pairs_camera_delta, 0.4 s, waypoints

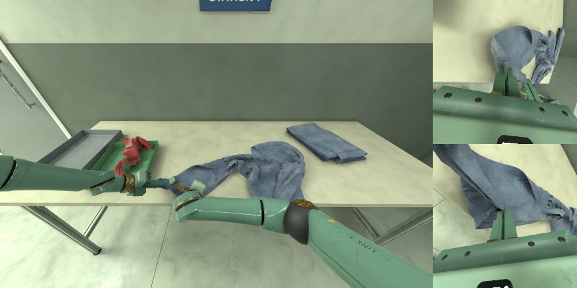R -91 192 612, -7 8 99, 52 -85 10, 2. L -237 175 625, 64 24 73, 68 -62 -39, 3. Base. Head 0 37. Camera 1393, 0 -80 -60

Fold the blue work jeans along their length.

R: position x=-8 y=+11 z=+8 rotation rx=+0.0 ry=+0.7 rz=+0.6 grip=+9 | L: position x=-11 y=+11 z=+8 rotation rx=-0.5 ry=-1.2 rz=+1.0 grip=+13 | base forward=+0 left=+0 turn_left=+0.0 | head pan=-0.1 tilt=+0.1
